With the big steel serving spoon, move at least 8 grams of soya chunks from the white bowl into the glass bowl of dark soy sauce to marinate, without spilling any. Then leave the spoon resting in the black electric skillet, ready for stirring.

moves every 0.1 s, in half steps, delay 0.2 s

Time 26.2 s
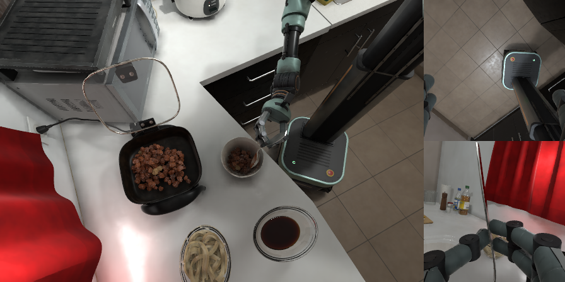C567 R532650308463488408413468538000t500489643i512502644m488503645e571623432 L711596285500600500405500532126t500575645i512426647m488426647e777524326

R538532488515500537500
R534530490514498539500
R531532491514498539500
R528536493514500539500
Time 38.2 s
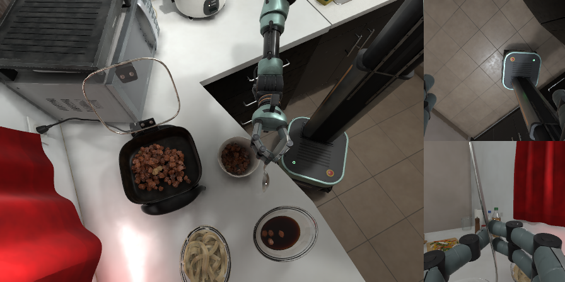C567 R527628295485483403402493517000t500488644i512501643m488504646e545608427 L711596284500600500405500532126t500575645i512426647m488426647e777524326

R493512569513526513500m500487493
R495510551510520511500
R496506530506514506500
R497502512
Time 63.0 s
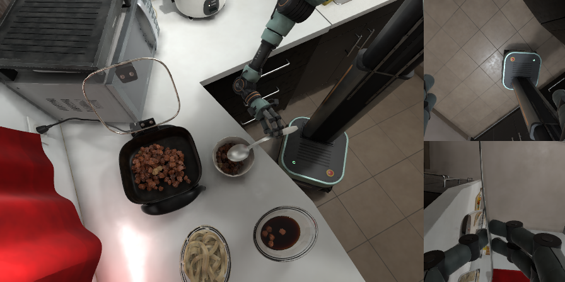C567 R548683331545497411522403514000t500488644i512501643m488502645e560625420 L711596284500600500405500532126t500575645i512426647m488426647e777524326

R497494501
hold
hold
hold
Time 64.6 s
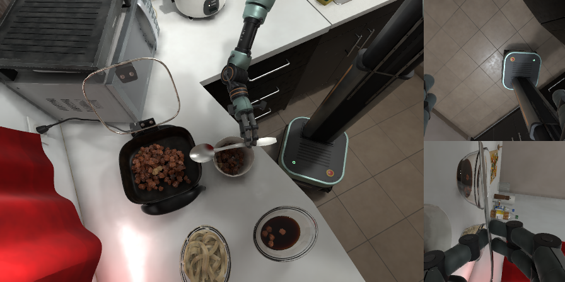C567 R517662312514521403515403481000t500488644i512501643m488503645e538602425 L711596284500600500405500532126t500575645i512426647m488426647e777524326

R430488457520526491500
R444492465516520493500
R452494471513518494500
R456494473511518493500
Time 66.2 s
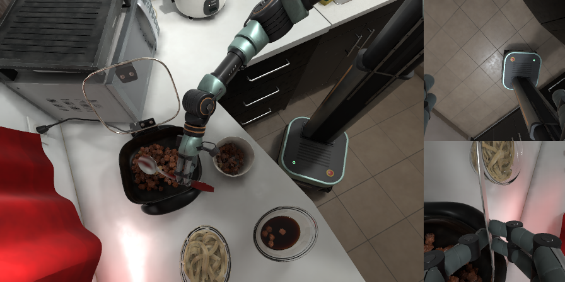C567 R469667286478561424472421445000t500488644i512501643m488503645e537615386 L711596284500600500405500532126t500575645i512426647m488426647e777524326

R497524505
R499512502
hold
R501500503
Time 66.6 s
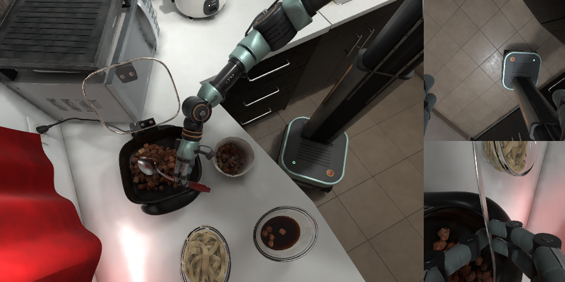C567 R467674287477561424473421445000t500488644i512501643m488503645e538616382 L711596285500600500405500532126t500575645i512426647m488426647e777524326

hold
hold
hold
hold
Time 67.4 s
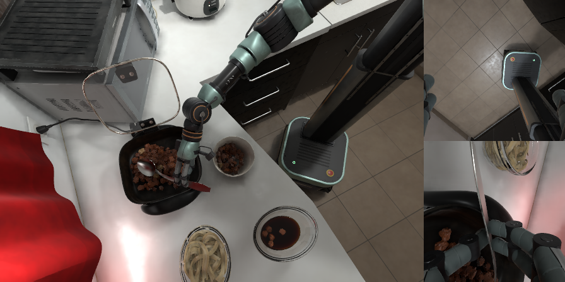C567 R467675287477561424473421445000t500488644i512501643m488503645e538616382 L711596284500600500405500532126t500575645i512426647m488426647e777524326

Rt500498500i500503500m500503500
Rt500497500i500504500m500504500
Rt500492500i500513501m500513500
Rt500480500i500521502m500519500
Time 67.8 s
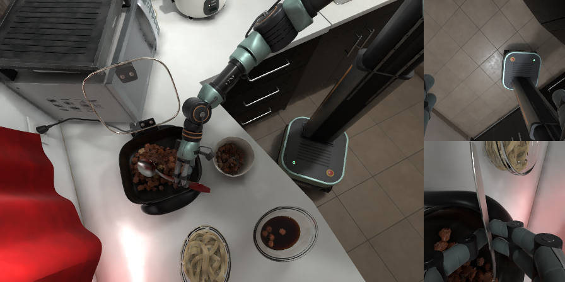C567 R467675287476561424473421445002t500485645i512503643m488506646e538616382 L711596284500600500405500532126t500575645i512426647m488426647e777524326

Rt500482500i500521502m500519500
Rt500491501i500515502m500513501
Rt500501501m500507501
Ri500504501
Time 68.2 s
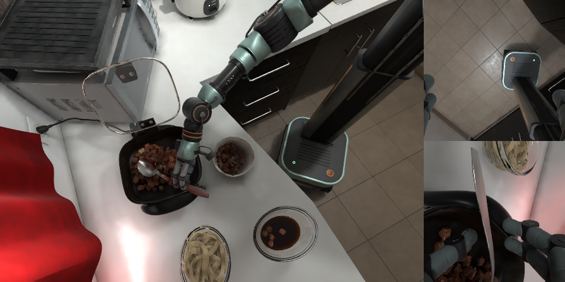C567 R467675287476561424473421445040t500467645i512523646m488524646e538616382 L711596284500600500405500532126t500575645i512426647m488426647e777524326

hold
Rm500501500
hold
hold
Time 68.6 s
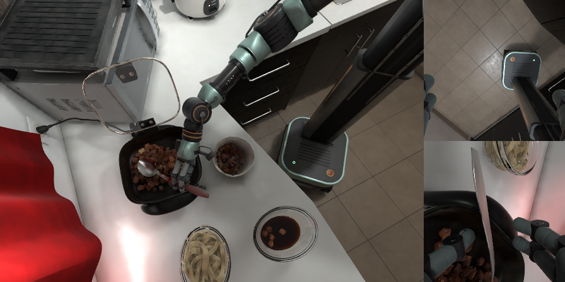C567 R467675287476561424473421445042t500470646i512529647m488528647e538616382 L711596284500600500405500532126t500575645i512426647m488426647e777524326

R504494505
R505490510
R506482520
R508470526
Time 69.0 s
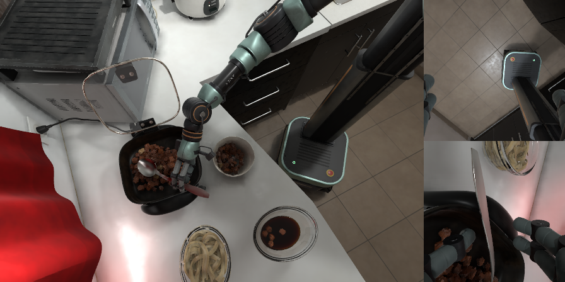C567 R468674287476561424473421445042t500470646i512529647m488529647e538616384 L711596284500600500405500532126t500575645i512426647m488426647e777524326

R508450526
R508430521
R507420516
R507420511
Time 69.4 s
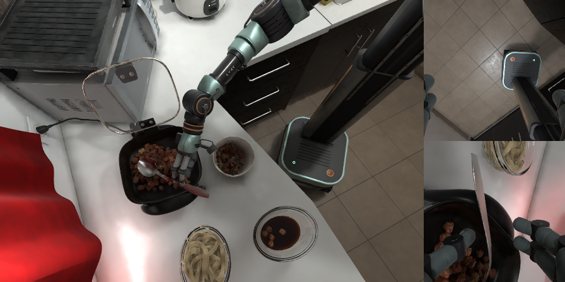C567 R469667292476561425473421445042t500470646i512529647m488529647e535612394 L711596284500600500405500532126t500575645i512426647m488426647e777524326

R505436508
R504460505
R502482504
hold
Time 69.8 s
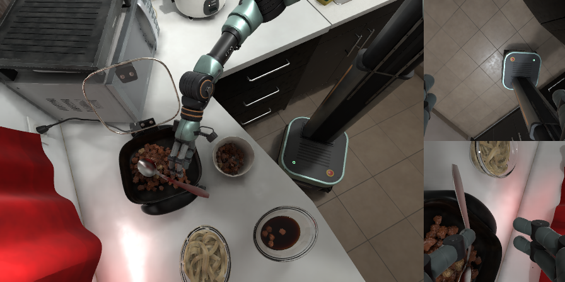C567 R469653294476561425473421445042t500470646i512529647m488529647e530604401 L711596284500600500405500532126t500575645i512426647m488426647e777524326

hold
hold
R502496501
hold
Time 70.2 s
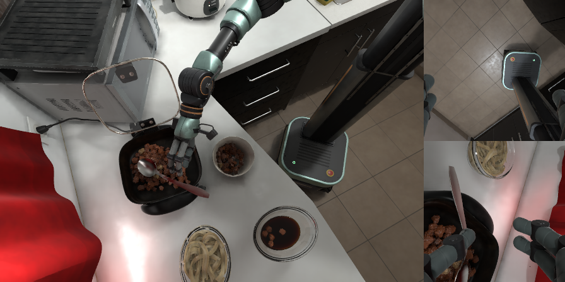C567 R470652294476561424473421445042t500470646i512529647m488529647e530603402 L711596284500600500405500532126t500575645i512426647m488426647e777524326

hold
hold
hold
hold
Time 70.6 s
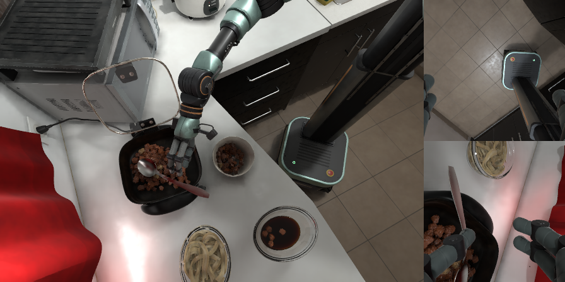C567 R470652294476561424473421445042t500470646i512529647m488529647e530603401 L711596284500600500405500532126t500575645i512426647m488426647e777524326

hold
hold
hold
hold
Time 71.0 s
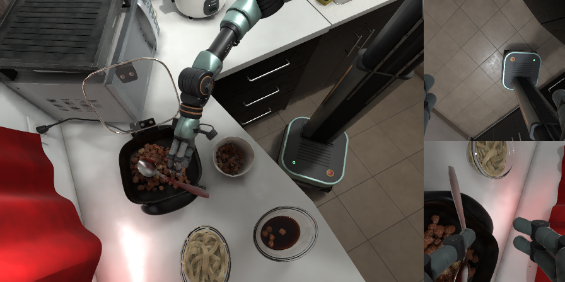C567 R470652294476561424473421445042t500470646i512529647m488529647e530603401 L711596284500600500405500532126t500575645i512426647m488426647e777524326

hold
hold
hold
hold
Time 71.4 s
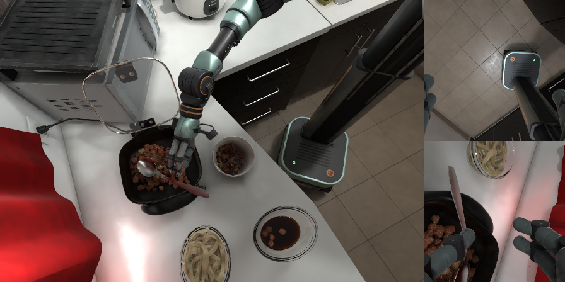C567 R470652294476561424473421445042t500470646i512529647m488529647e530603401 L711596284500600500405500532126t500575645i512426647m488426647e777524326

hold
hold
hold
hold
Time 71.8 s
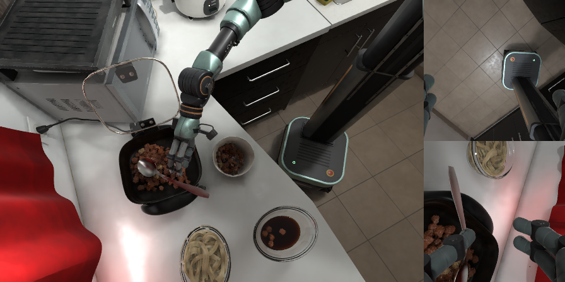C567 R470652294476561424473421445042t500470646i512529647m488529647e530603401 L711596284500600500405500532126t500575645i512426647m488426647e777524326

hold
hold
hold
hold
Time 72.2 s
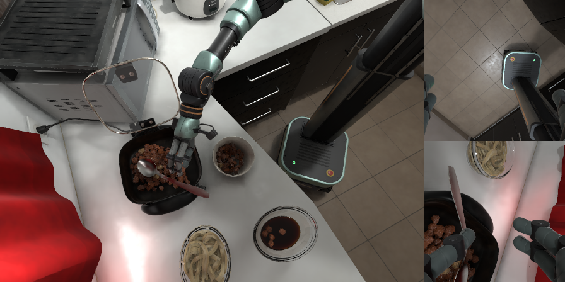C567 R470652294476561424473421445042t500470646i512529647m488529647e530603401 L711596284500600500405500532126t500575645i512426647m488426647e777524326

hold
hold
hold
hold
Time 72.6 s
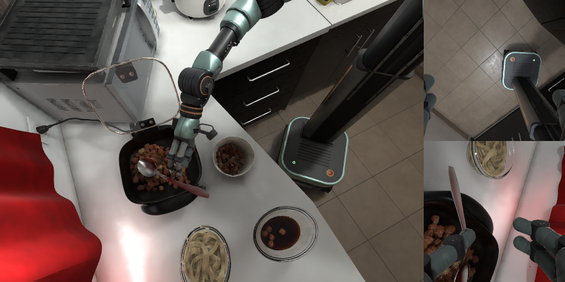C567 R470652294476561424473421445042t500470646i512529647m488529647e530603401 L711596284500600500405500532126t500575645i512426647m488426647e777524326

done
